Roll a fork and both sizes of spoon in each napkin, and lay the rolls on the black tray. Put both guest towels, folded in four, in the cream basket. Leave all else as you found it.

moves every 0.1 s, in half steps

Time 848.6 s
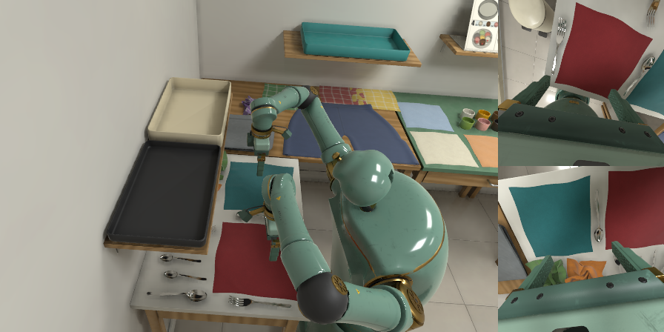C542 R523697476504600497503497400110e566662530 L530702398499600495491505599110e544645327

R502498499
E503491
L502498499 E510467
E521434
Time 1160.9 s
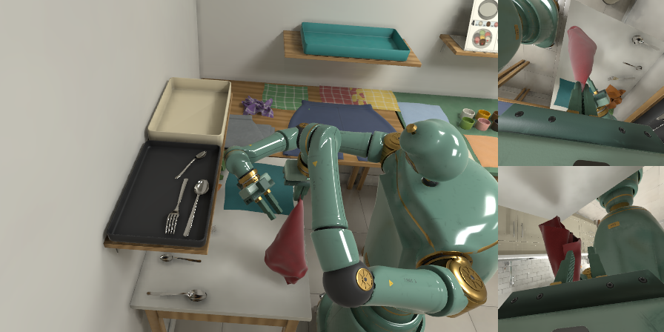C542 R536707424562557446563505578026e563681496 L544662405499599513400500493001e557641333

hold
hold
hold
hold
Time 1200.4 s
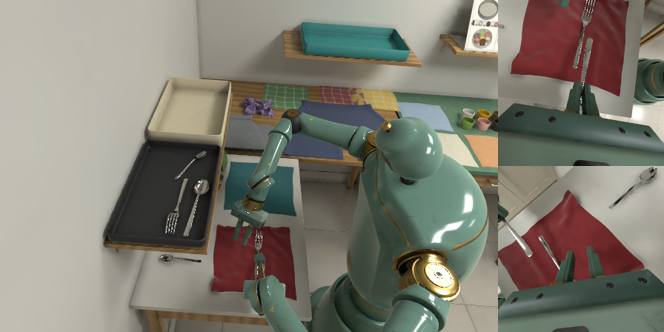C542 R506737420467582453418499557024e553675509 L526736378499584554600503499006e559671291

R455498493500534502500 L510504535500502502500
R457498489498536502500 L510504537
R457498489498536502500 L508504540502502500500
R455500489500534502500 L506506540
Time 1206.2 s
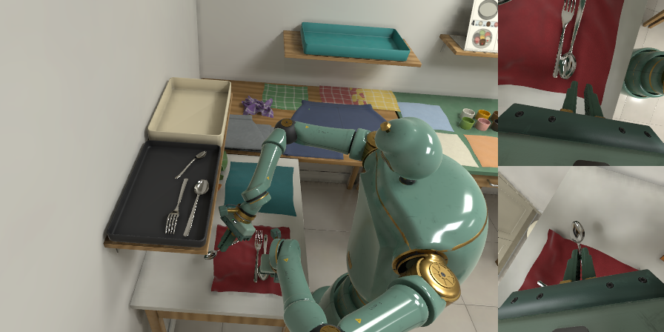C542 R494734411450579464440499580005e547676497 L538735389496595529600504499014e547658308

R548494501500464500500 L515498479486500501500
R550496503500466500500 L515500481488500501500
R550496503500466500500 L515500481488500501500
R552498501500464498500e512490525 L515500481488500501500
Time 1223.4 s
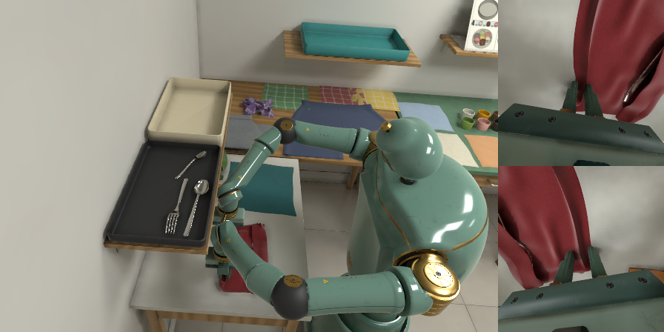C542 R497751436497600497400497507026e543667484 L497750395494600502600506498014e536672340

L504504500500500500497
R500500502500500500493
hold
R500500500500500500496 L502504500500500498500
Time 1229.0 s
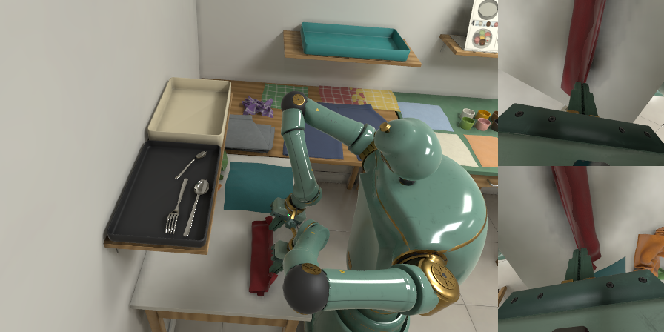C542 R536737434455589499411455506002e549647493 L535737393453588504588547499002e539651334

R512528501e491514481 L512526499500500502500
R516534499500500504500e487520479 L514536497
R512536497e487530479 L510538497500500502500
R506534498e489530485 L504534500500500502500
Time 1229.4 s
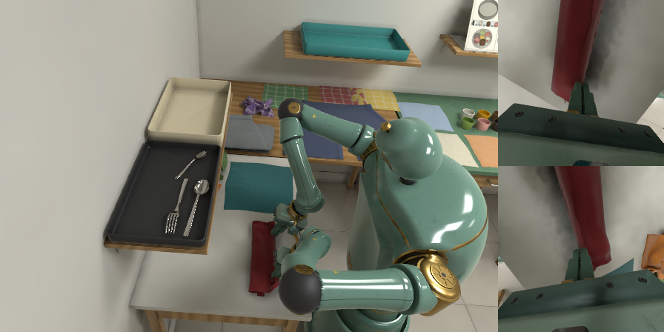C542 R539745434453588499412453506002e547652490 L537745393452588504588548499002e537656336

R500524500e494518492 L500524502
R498516502 L500516502
R498506502
hold
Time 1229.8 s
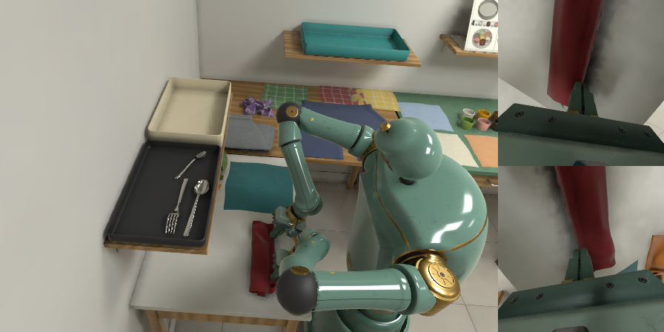C542 R538748434453588499412454506002e546655489 L537748393452587504588548499002e537659337

R502500500
hold
hold
R500498500500500500520 L502500500500500500520
hold
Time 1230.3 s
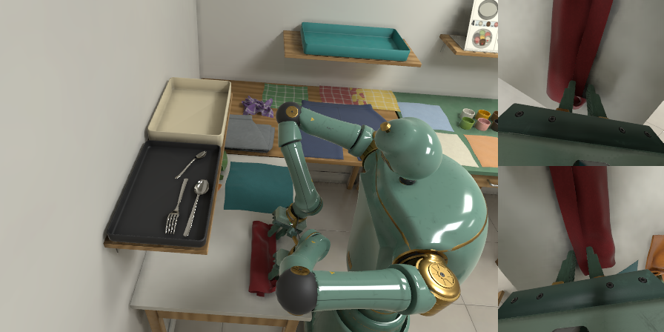C542 R538748434453589499412454506022e546655489 L537748393452588504588548499022e537659337

hold
hold
hold
hold
R502500500
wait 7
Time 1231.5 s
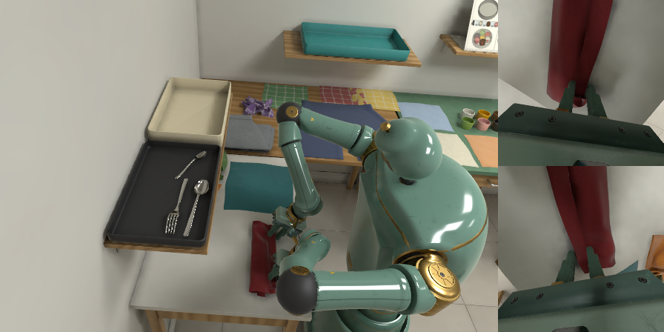C542 R538748434453588499412454506022e546655489 L537748393452588504588548499022e537659337

R502494500 L502494500
R506488502500500498500 L504488498
R508482504 L508482498500500498500
R508476504500500496500 L508476496500500494500
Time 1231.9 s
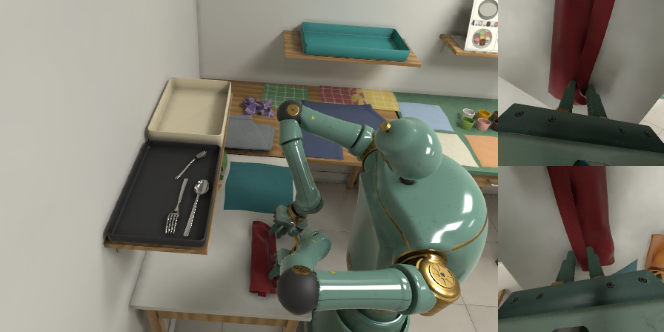C542 R539746434454589499411454506022e547653490 L538746393452588504588548499022e537658337

R504470506499500490500 L504470492499500488500
R500466508499500484500 L497468490499500486500
R498470508499500486500 L496472492499500486500
R498478506499500490500 L496480494499500490500
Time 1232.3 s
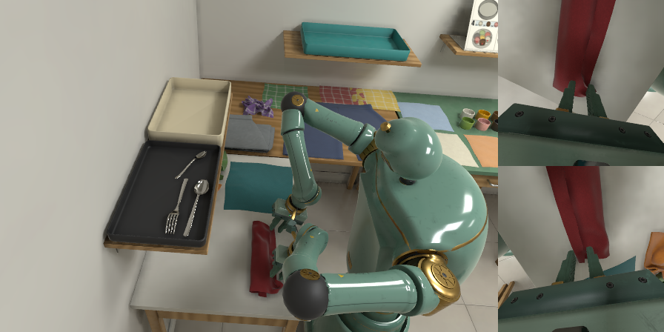C542 R539739436462593498408462507022e550648496 L538740391460592503592540499022e539652331

L498490496
hold
R500498500
hold
R500498502500500498540 L500498500500500498540
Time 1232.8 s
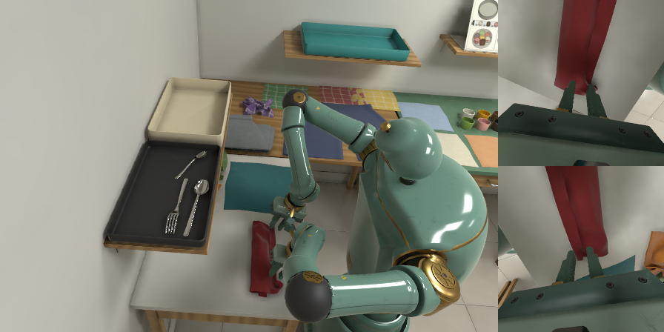C542 R539738436464593498407464507022e551647497 L537738391462593503593538499022e540651330

R496500506502500494540 L496498494500500492540
R489500513501500486540 L487496489499500486540
R479498521499500476540 L475492481499500478540
R470496528498502470500 L467490480498500470500
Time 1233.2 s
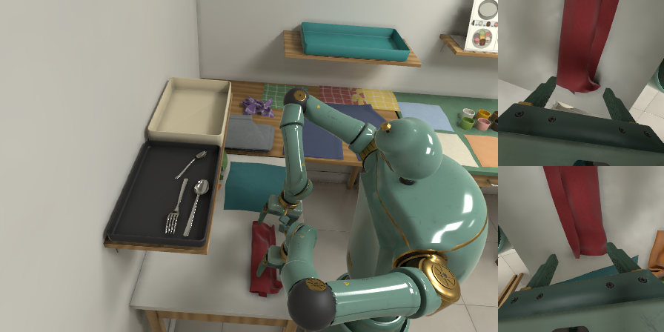C542 R536738439474597498404474507102e552648501 L534738389472596503596528498101e541651325

R468504528498502468500 L463498480498500468500
R467512524498500472500 L465508480498500472500
R475514518497500480500 L473512484499500480500
R485510513497500486500 L483510489501500486500
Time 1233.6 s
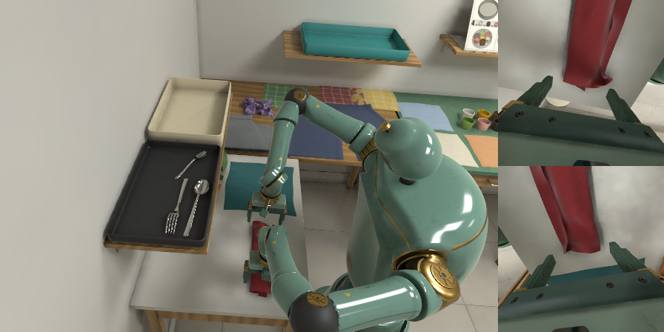C542 R530740444494600497400494508102e553651505 L527738385492600502600508498101e542655321

R493504508 L494506494
hold
hold
hold
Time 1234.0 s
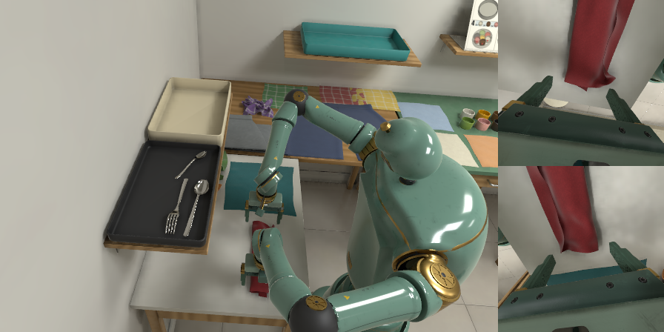C542 R529741445497600496400497508102e553652505 L526739384495600502600505498101e542656320

R502504498 L504504500
R506510498502500500500 L508508502498500500500
R508516496 L512516501
R510520495 L516522501
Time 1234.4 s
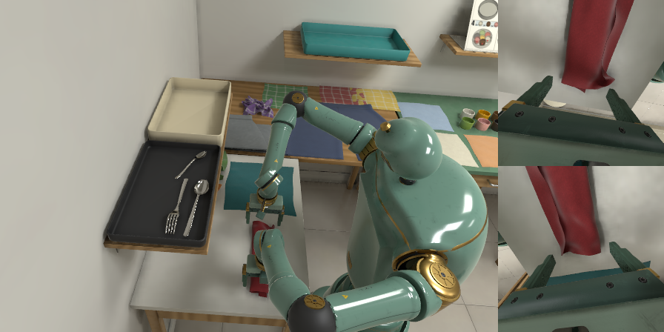C542 R529743445497600497400497508102e552653504 L527742384495600501600505498101e541657321

R510524497 L514526501
R508524500 L510524499
R504524500 L504522500
R502522500 L502522500
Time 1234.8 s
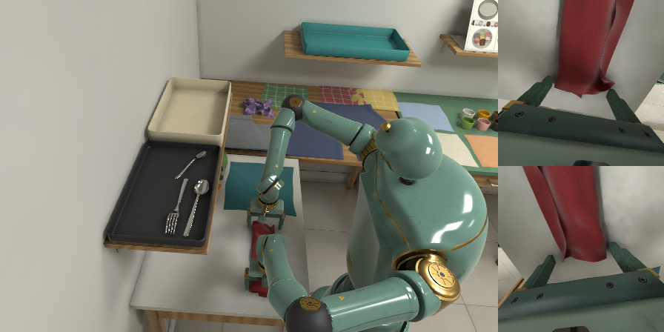C542 R531749444497600497400497508102e551656503 L529747384495600501600505498101e540660321

R500518500 L500518500
R500512500 L500512498
R500506500
L500500500
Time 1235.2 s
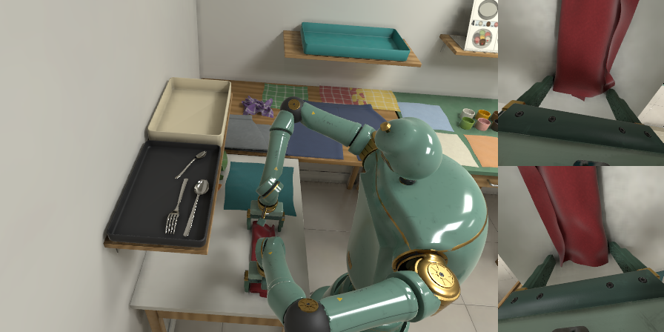C542 R531751444497600497400497507102e551658503 L529750384495600501600505498101e540662322

hold
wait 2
R498500500500500500496 L498500500500498500496
R496500502 L494500500
R496500502500500500496 L492500500500500500500
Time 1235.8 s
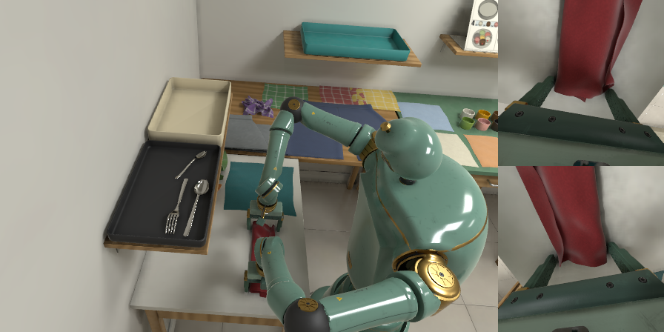C542 R530751444497600497400497507098e551658503 L528750384495600501600505499097e540662322

R496500502 L492500500500500500496
R498500500500500500496
L498500500500500502496
R500500500500500500496
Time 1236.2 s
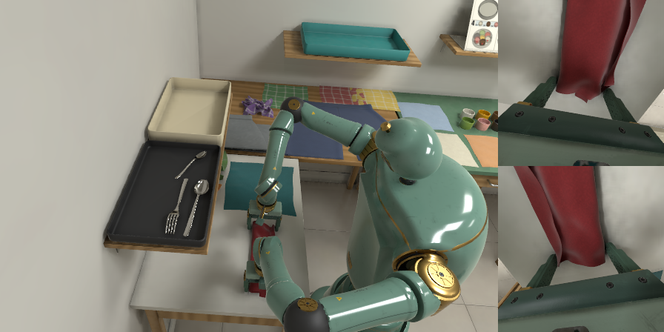C542 R529751445497600497400497507086e551658503 L527750384495600501600505499090e540663322

L500500498500500500496
R500500500500500500496
L502500500500500500496
R500500500500500500496
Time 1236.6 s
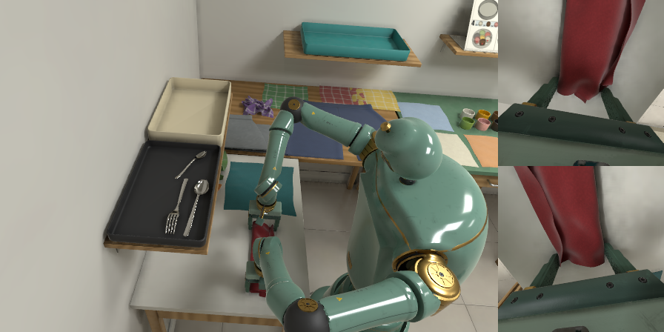C542 R529751445497600497400497507078e551658503 L527750384495600501600505499082e540663322

L500500500500500502496
R498500500500500500496 L496498500
R494500500 L492498500500500500496
R492500500500500500496 L492500500
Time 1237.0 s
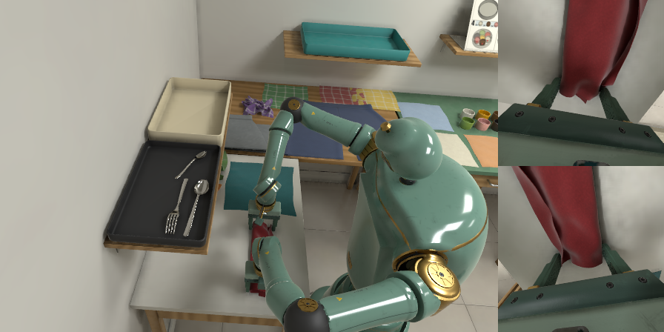C542 R528751445497600497400497507070e551658503 L526750384495600501600505499074e540663322

R494500500 L494500500500500500496
R496500500500500500496
L498498500500500500496
R500500500500500500496
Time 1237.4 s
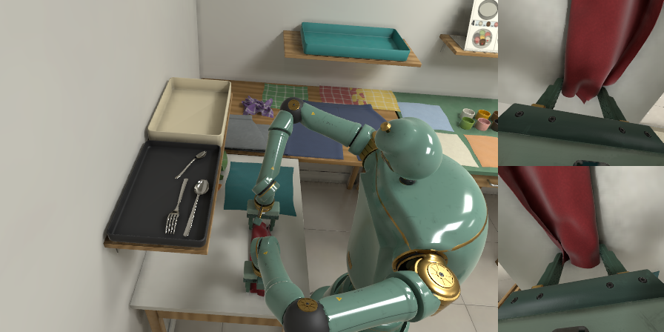C542 R528751445497600497400497507061e550659503 L525750384495600501600505499066e540663322

L500498500500500500496
R502500500500500500496
L502500500500500502496
R502500500500500500496
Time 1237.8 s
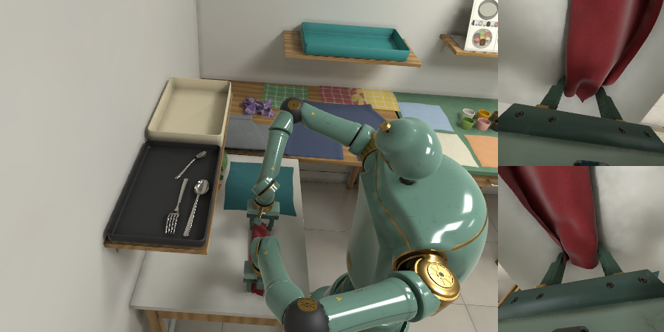C542 R528751445497600497400497508053e550659503 L525750384494600502600506499058e540663322

L502500500500500500496
R502500500500500500496 L500500500
L500498500500500500496
R500500500500500500496
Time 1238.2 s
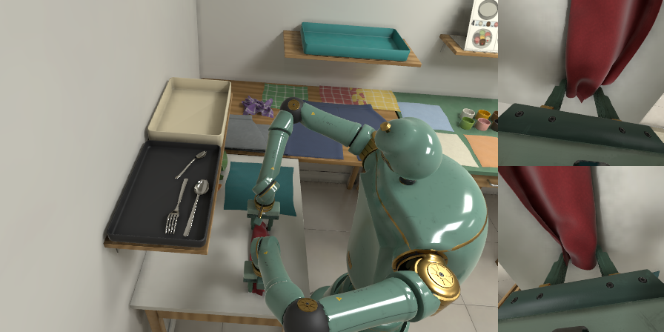C542 R528751445497600497400497508045e550659503 L525749384495600502600505499050e540663322

Re498494492 L500500500500500500496
R500500500500500500496
L502500500500500500496
R500500500500500500496
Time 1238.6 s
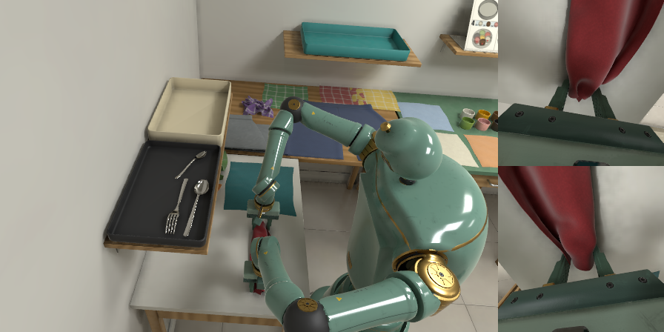C542 R528751445497600497400497508037e550658502 L525750384495600502600505499042e540663322

L500500500500500500496
R502500500502500500496
L500498500500500500496
R502500500500500500496
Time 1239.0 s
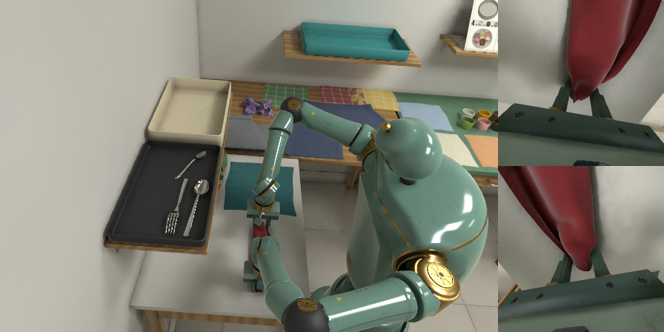C542 R528751445497600498400497508029e550657502 L525749384495600502600505499034e540663322

L502500500500500500496
hold
hold
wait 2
R502498498500500500496 L500500500500500500496
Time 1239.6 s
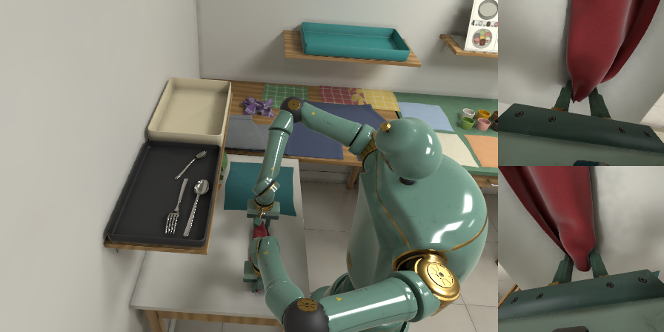C542 R528751445497600497400497508029e550657502 L525750384495600502600505499030e540663322

hold
R500498500500500500496 L502502502500500502496
hold
R500500500500500500496 L502500500500500500496
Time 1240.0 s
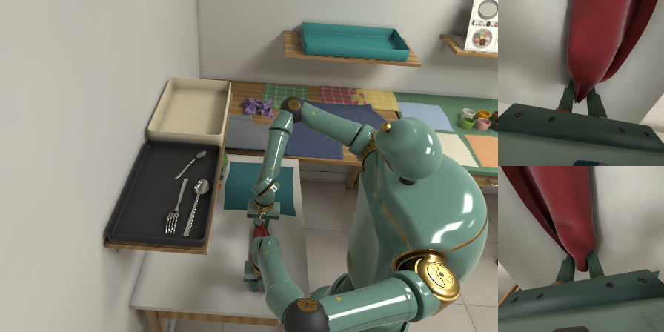C542 R528751445497600497400498508022e550657502 L525750384494600502600506499022e540663322

hold
R500498500500500500496 L500502500498500500496
R500498500
R500500500500500502496 L500502500500500500496
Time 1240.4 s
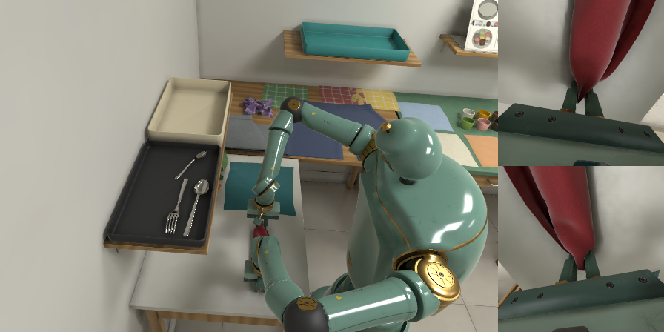C542 R528751445497600497400498508014e550657502 L526750384495600501600505499014e540663323

hold
R502498500500500500497 L500502498500500500497
hold
R500500500500500500497 L500502500500500500497
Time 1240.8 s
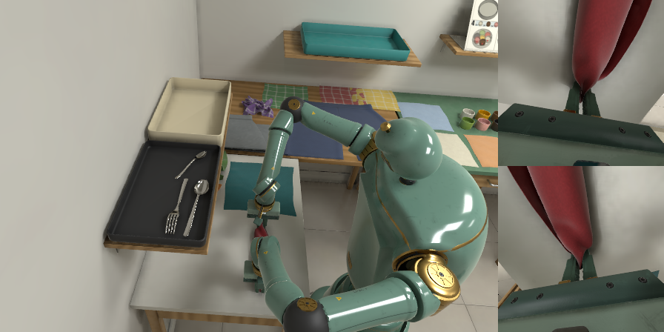C542 R528751445497600497400497508007e550657502 L525750384495600501600505498007e540663322

hold
hold
hold
hold
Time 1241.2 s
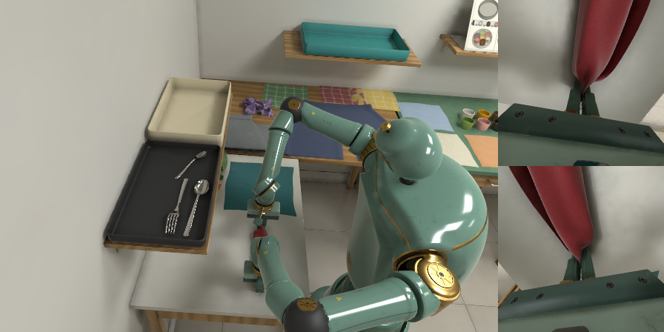C542 R528751445497600497400497508004e550657502 L525750384495600502600505499005e540663322

L502502500500500500506
hold
hold
hold
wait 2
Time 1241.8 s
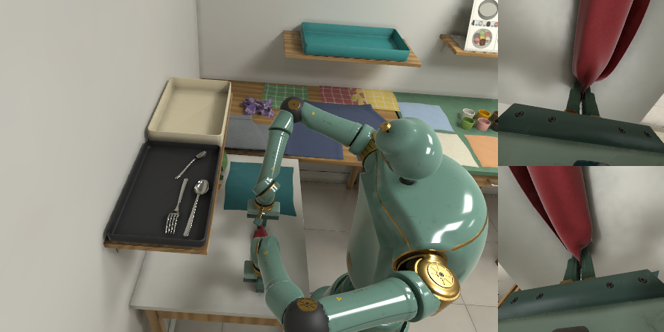C542 R528751445497600497400497508004e550657502 L525750384495600502600505499006e540663322

R500494500 L500496498
R500490500 L500488498
R502480498 L500476498
R502470498500500502500 L500466498500500502500
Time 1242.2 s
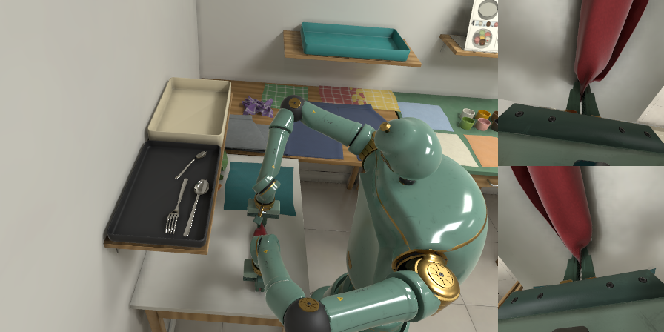C542 R528749444497600497400497508004e551656502 L525747384495600502600505499005e540661322

R500456498500500504500 L498456496500500504500
R496446498500500506500 L496446496498500506500
R496440498500500508500 L496440498498500508500
R496434498501500510500 L496434498501500510500
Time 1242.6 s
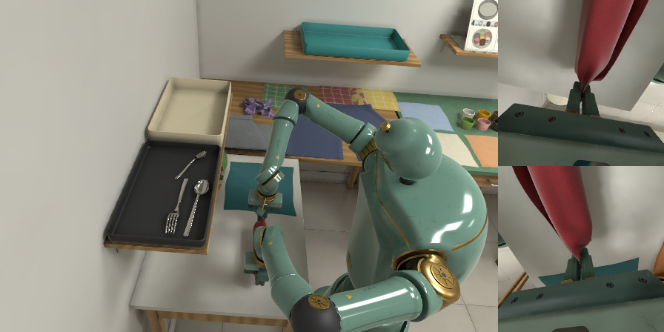C542 R527737444491600497401492508004e553649504 L524735383490599501599510499005e542654320

R496424494501500512500 L498426498501500512500
R496416494503500514500 L498418496501500514500
R494414492501500514500 L498414494501500516500e529440484
R494418494501500514500 L498418492501500514500
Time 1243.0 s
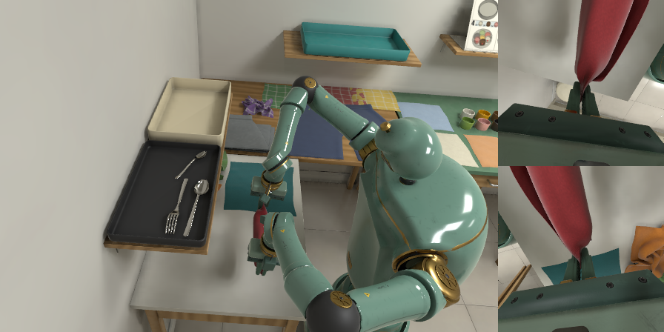C542 R525719443481598498402482507004e558639505 L524718382479598502598521499005e547643316

R494434494501500512500 L496434494499500512500
R498456496500500508500 L494456494500500508500
R500478498 L496478496
L498492498
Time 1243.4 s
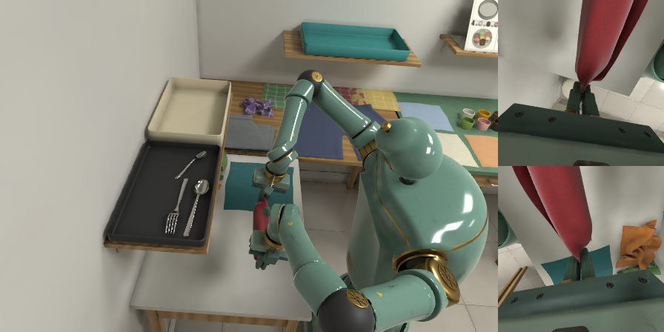C542 R525711442477597498403477507004e562634506 L523710381474597503597526499005e551637314

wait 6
L502498500
hold
R500498500
hold
hold
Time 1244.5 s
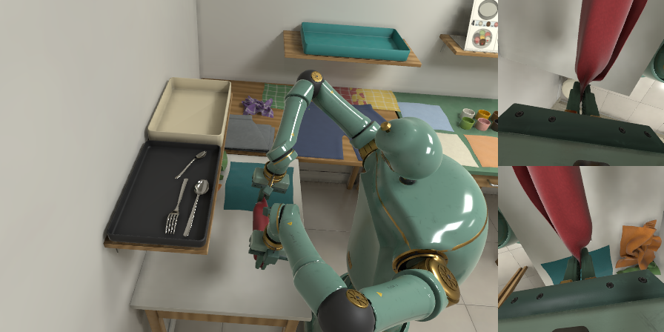C542 R525711442477597498403477507004e562634505 L523710381474597503597526499005e551637314

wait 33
R502498500
R502492498500500502500 L502494500
R504482496e502488498 L502484500e504490502
R504472498e504480500 L502472500500500502500e506480502
R504462500e506474500 L502464500e508472502
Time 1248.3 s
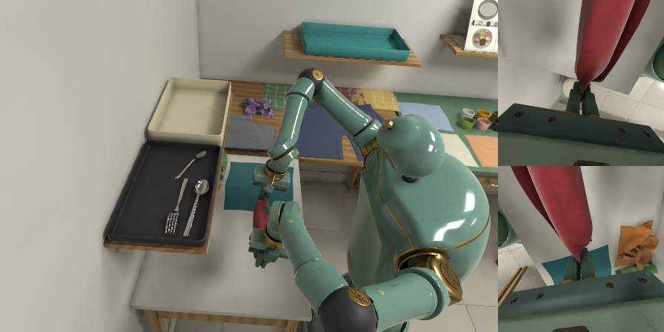C542 R525708441476597498403476507004e562631505 L522707381474597502597526499005e552635314

R502456500e510468499 L504456500e510466501
R500450500500500502500e512464499 L502448500e512462501
R502446500e512462499 L500444500e512460501
R502446500e512460499 L502448500e510460501
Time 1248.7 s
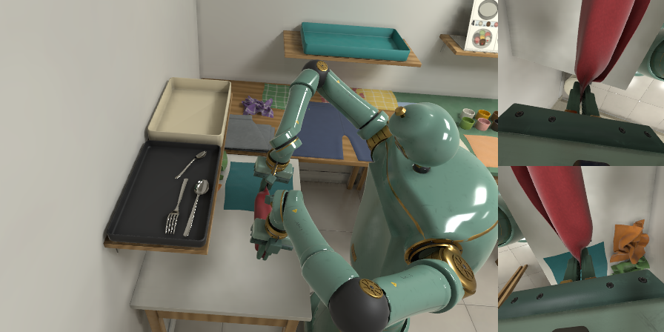C542 R525697442476597498403476507004e565624505 L523696381474596503596526499005e554627314

R502452500e510460497 L502454500e510460503
R500458500e508462498 L502458500e508462504
R500454500e510460497 L500454500e510460501
R502456500e510460497 L500454500e508462502
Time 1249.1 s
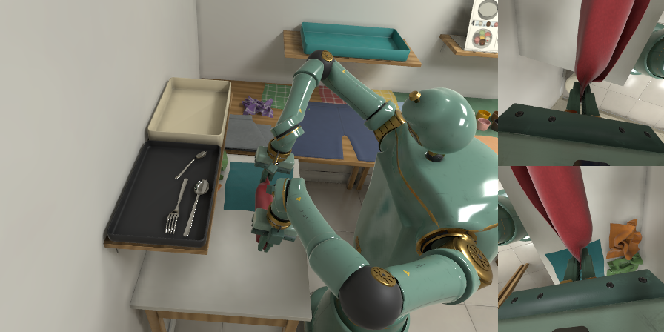C542 R525687441476597498403476507004e567615505 L523686381474596502596526499005e556618315

R502456500e508460498 L502454500e508462502
R500454500e508460498 L502454500e508460502
R500452500e508460498 L502454500e508460504
R502458500e508462498 L500456500e506462504
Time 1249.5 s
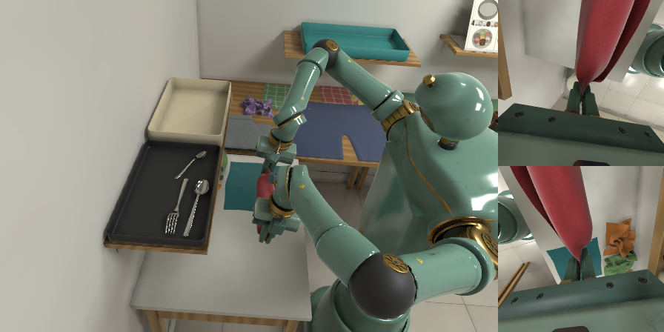C542 R525678441476597498403476507004e568607504 L523677381474596502596526499005e558610315

R502462500e506464498 L500460500e506466502
R500458500e506462498 L500460500e506464502
R500456500e506460498 L502456500e506462502
R500456500e506460498 L502456500e506462502
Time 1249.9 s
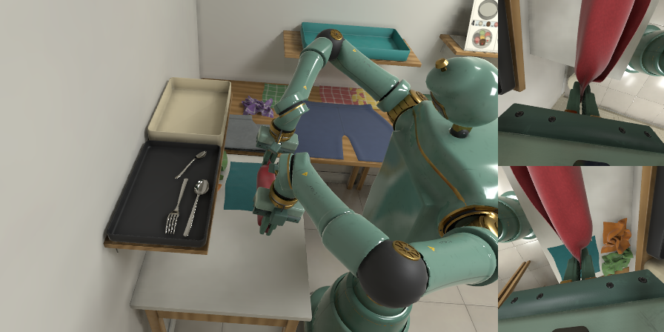C542 R525670441476597498403476507004e570598504 L523669381474596503596526499005e560602315

R500456500e506462498 L502458500e504464502
R502456500e506462498 L500456500e504464502
R502458500e504462498 L500458500e504464502
R500458500500500500500e504462498 L500458500e504462502
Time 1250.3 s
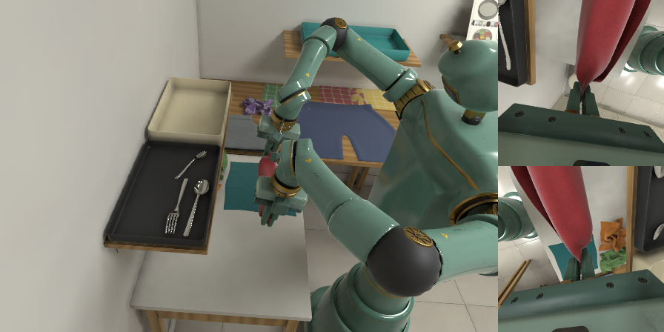C542 R525660441476597498403476507004e571590503 L523659381474596502597526499005e561594315

R500458500e504462498 L500458500e504464502
R502460500e504464498 L502458500e502466502
R502462500e502466500 L502462500e502468502
R500466500e500468500 L500466500500500500500e500470502
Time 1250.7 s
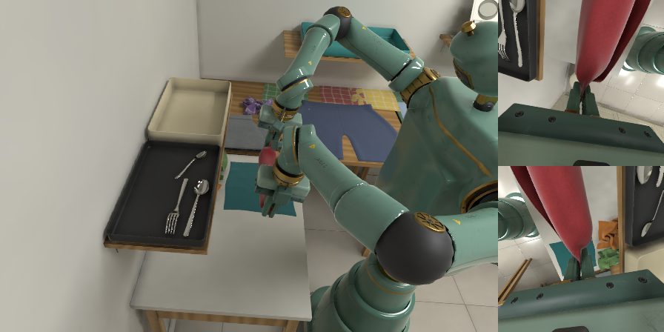C542 R525652441476597498403476507004e572582503 L523651381474596502596526499005e561587316

R500476500e500476500 L500476500e498480500
R500486500 L500486500e498492500
hold
hold
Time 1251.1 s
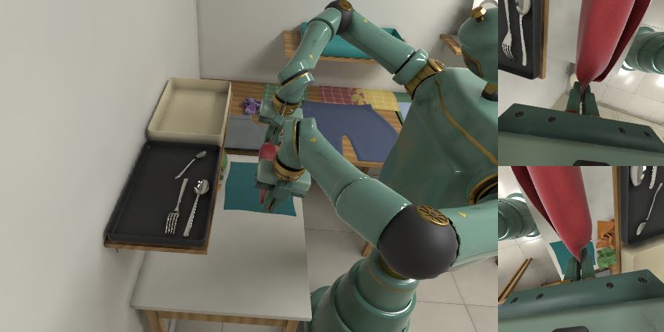C542 R525649441476597498403476507004e571579503 L522648382474597502597526499005e561584316

hold
hold
hold
R502498500500500498500
